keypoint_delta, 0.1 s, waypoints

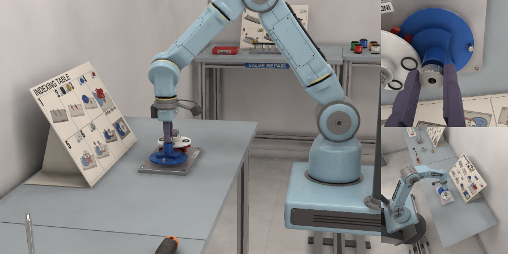R -75 497 1618, 0 100 0, -16 0 -99, 27. Base. Camera 1387, -1 28 96, 100 2 0

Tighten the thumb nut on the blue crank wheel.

R491500505523500480474500518 B500500500
